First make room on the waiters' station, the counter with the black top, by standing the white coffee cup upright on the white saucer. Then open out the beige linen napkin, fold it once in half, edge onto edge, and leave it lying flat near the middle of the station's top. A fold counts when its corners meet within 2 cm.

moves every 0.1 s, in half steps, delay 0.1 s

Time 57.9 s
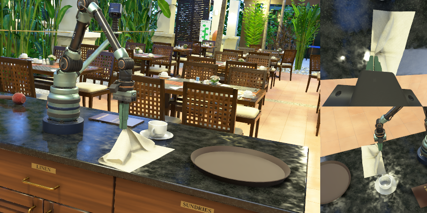C513 R470601598501600499587499450002

R425524544503500503500
R428534541505500507500
R431544537508500510500
R437552535514500514500
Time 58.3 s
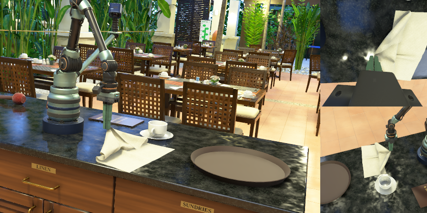C513 R454607608498600502587502450002

R442556533516500517500
R455550527515500515500
R470538521511500511512
R486522512507500506500
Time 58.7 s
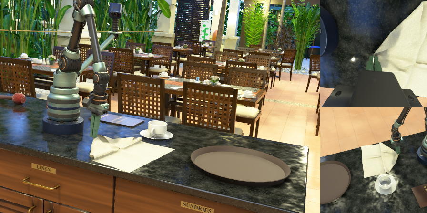C513 R442618614487598513585517451002

R493510505504500505514
R493504505503500503500
R492500506503500503504
R492496506503500503500
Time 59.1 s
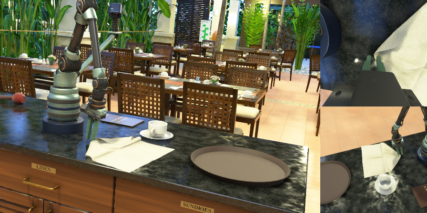C513 R440621616484597516585522452020

R493490503503500503500
R494476502
R499466503
R501476502
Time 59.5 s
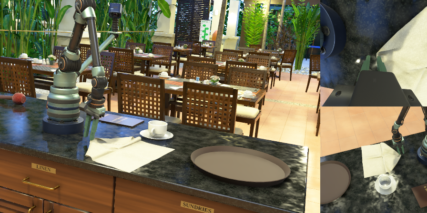C513 R439618616483597518585524452020

R500492500
hold
hold
R522484502495500498509
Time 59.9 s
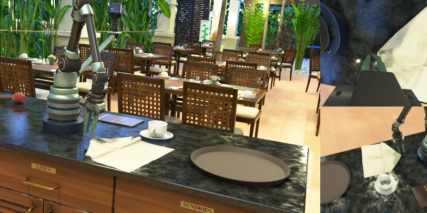C513 R439615617483597518585524452020

R548472502489500494510
R574478502485498489500
R589490500484500487500
R595496499486500486500
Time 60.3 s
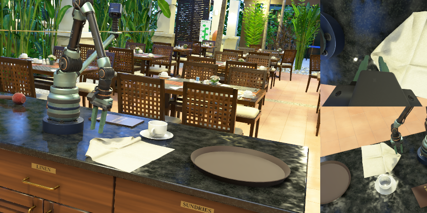C513 R451611617488599509586515451030

R594500498489500485500
R588506498489500485500
R575514499493500488500
R556520499
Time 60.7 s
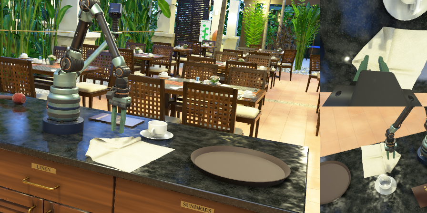C513 R471611617498600501587502450030

R535522501498500496500
R518514501
hold
hold
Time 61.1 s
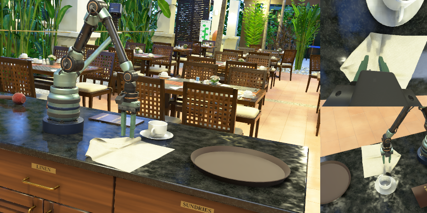C513 R478615617500600500587500450030

hold
R499502498500494500488
R497504497500484500500
R496510495500478500500
R495518493500476500500
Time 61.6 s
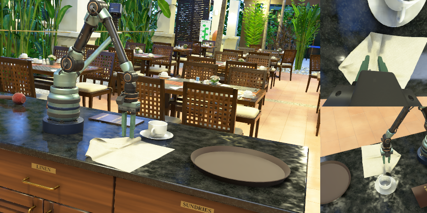C513 R477615617501600500590499457018

R498520494500480500500
R499520498
R499518498
R500516500
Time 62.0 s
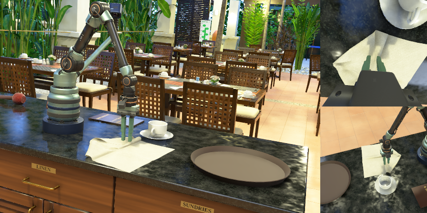C513 R477619616500600500595500468018

R500512500
R500508500
R500506500
R500504500
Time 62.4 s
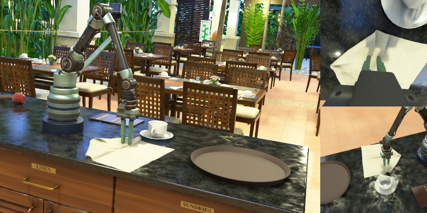C513 R477622616500600500595499467018

R500504500
hold
hold
hold
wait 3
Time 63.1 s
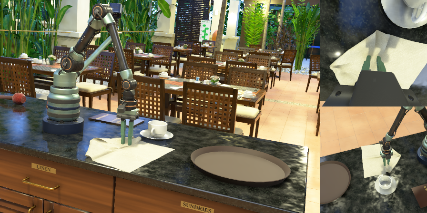C513 R477622616500600500595500467018

hold
hold
R500504500500500500491
hold
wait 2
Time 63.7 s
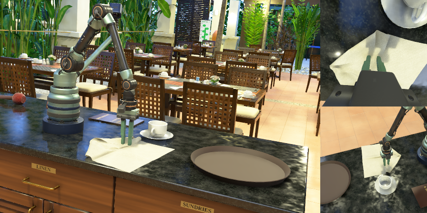C513 R477622616500600500595500467009

hold
hold
R498506501500500500495
R498506501500500500495
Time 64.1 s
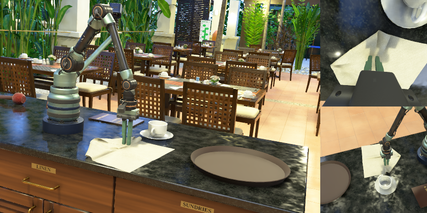C513 R477622616501600500595499467005

R496506502
R496504502501500502500
hold
R496506502501500502508
hold
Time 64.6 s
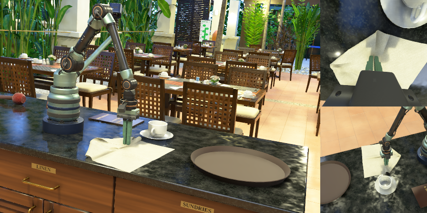C513 R477622616500600500595500467004

hold
hold
R500500500
hold
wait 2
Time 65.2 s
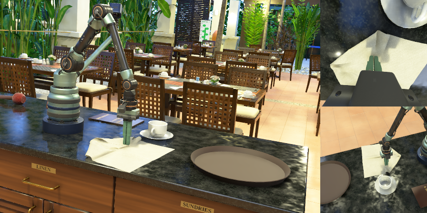C513 R477622616500600500595500467002

hold
R496482506500508500500
R492462512499514498500
R493460514499514498500
R492468512500512500500
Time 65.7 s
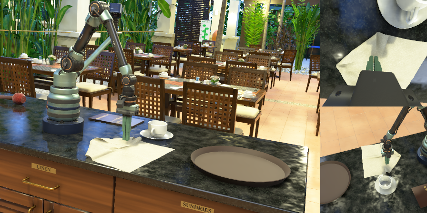C513 R476617618501600500592499461002

R496482506
R499494503500502500500
hold
hold
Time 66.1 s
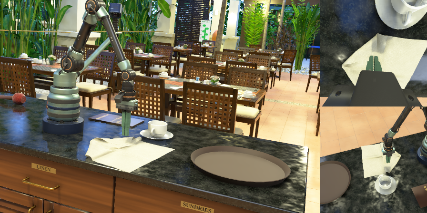C513 R475614619501600500590499457002

R506504498500492500517
R511510495500486500528
R511510495500486500500
R510506498500488500500
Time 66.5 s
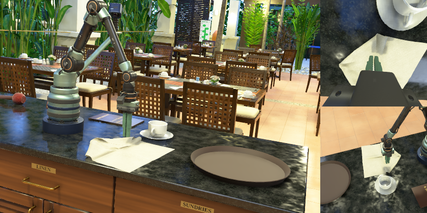C513 R477615618500600500593500464029

R506504500500492500500
R500502500
hold
hold
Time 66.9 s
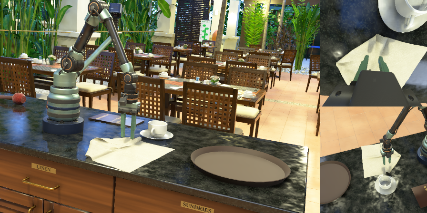C513 R477616618500600500595500468030

hold
hold
R498506496500500500490
R494514490500498500500
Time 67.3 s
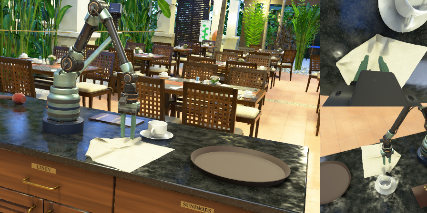C513 R477616618500600500595500468030

R493518488500496500500
R495516493
R499514498
R500514500
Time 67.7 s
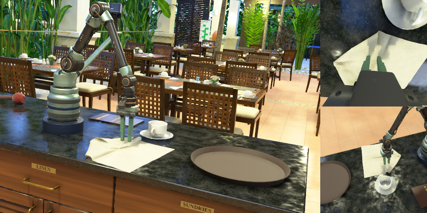C513 R476620616500600500595500469020

R500512500
R500508500
R500506500
R500506500
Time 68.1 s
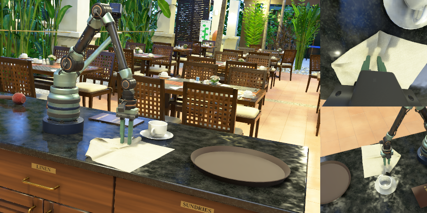C513 R476622616500600500595500469020

hold
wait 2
R500502500
R500504500
hold
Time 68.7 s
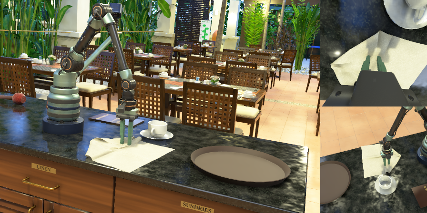C513 R476622616500600500595500469020

hold
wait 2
R500504500501500502500
hold
R500504500501500502500
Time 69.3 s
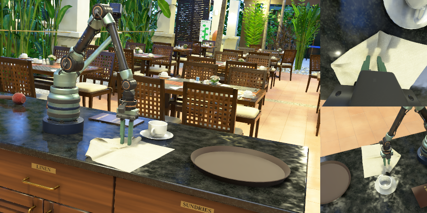C513 R476623616499600500595501469020

hold
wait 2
R500504500500500500490
hold
hold
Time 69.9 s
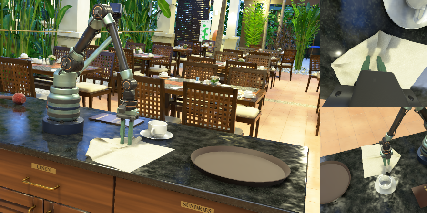C513 R476623616499600501595501469012

R498506501
hold
R498504501
R498504501501500502495
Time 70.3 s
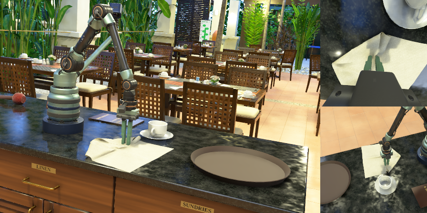C513 R476623616499600501595501469010

hold
R500504500500500500500
hold
R500506500
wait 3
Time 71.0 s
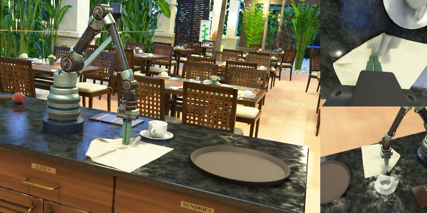C513 R476623616498600501595502469002

R496486506499508498500
R492466512498514496500
R493462514499516498500
R494468511499514498500
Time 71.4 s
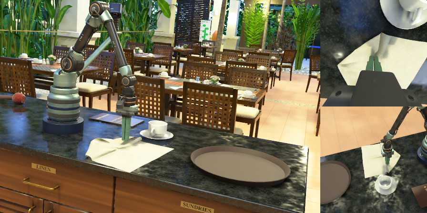C513 R475618618500600500593500463002

R496482506
R499494503
hold
hold
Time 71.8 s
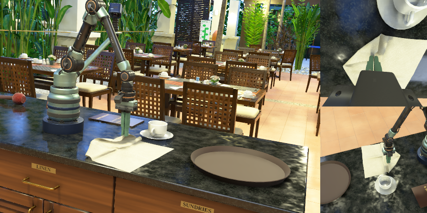C513 R475615619500600500591499458002

R500498500500502500500
R496490506500512500500
R492480512500524500500
R490474517500530500500
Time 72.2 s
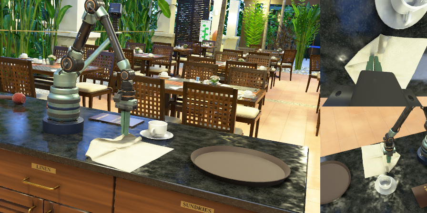C513 R474612620501600500587499450002

R489472520501534502500
R489474520501536502500
R487478521500536500500
R488484522500536500500
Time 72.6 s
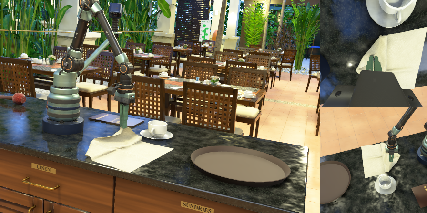C513 R471607625500600500570500429002

R488490522500536500500
R488494522500536500500
R485494521500536500500
R485496521501536502500
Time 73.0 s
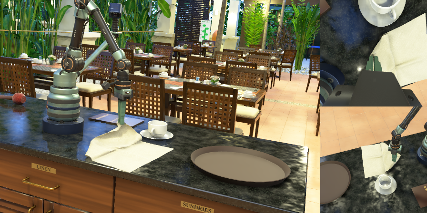C513 R468605630501600500548499412002

R488498522502536504500
R488502522502534506500
R488504522500534506500
R488504522501536508500
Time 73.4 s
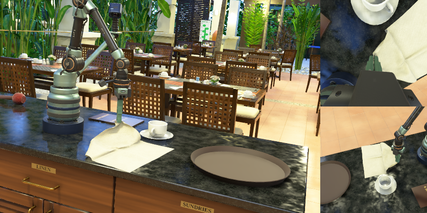C513 R466605635497600501523501403002

R487506521501534508500
R487508521499534509500
R487510521499534509500
R487514521499534509500
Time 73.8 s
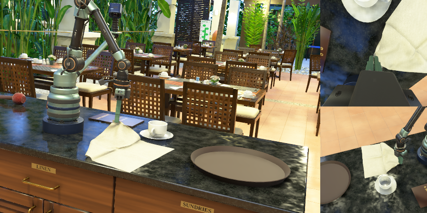C513 R463607640491600502496502400002

R487518521498536510500
R487524521497536508500
R486526519497534508500
R486532519495532509500
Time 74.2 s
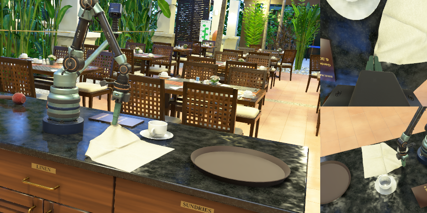C513 R460611644486599502473498404002

R488536518495532509500
R491534515496526506500
R493530509495520504512
R499520507498510501500
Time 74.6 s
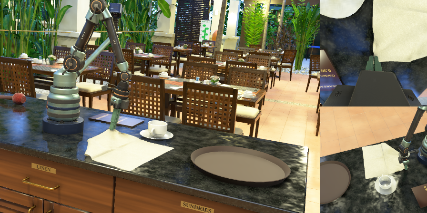C513 R458618648480598502454492412002

R502510506499504498514
R506506510498500496500
R508502514498500496504
R509496516498500496500
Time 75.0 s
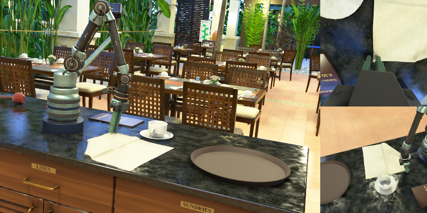C513 R459621651482598501451491414020

R509490511498500496500
R504476505
R500464500
R500474500
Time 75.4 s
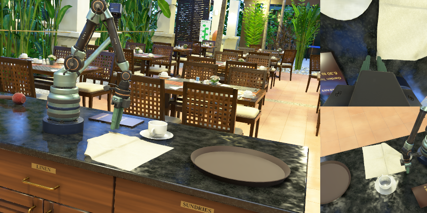C513 R460616653483599500450492414020

hold
hold
hold
R496488476500508500500
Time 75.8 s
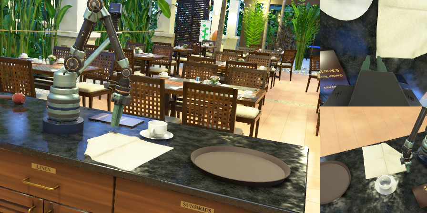C513 R460615653483599500450492414020

R490476450503516501500
R485478437502524499500
R483488433500530496500
R482496432500534494500
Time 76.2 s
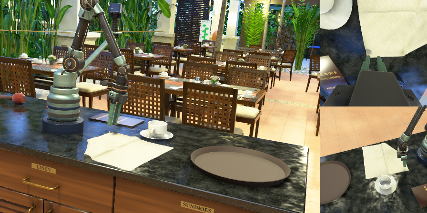C513 R457611639485599504436493423020

R483498433498534494500
R485500437497534493500
R487500436497532493500
R486500434495532493500
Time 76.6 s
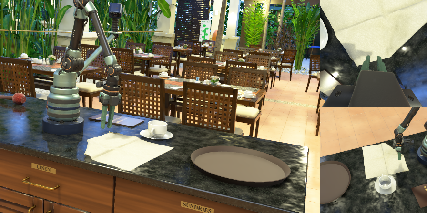C513 R453610624491599505419496442020

R485500433495532493500
R487500432495534493500
R486502430495534493500
R485504428493532494500
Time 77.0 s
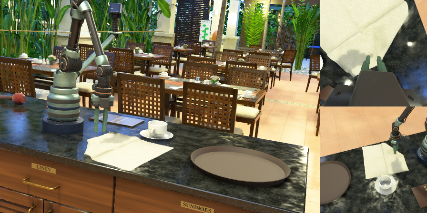C513 R449610608497600503407498464020

R483506429494532496500
R484520431497528497500
R486536434497524497500
R488538451497516499500
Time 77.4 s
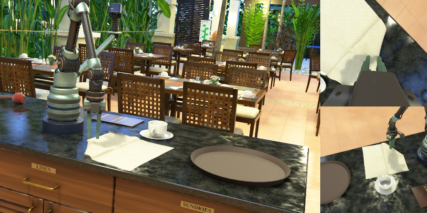C513 R446615593500600500401500485020

R493530468499510498500
R498516484
hold
hold
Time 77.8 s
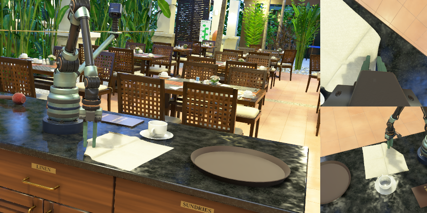C513 R445619589500600500401500489020

R500500500500500500500
R500502500500500500505
R498506501
R496510500
R496514500
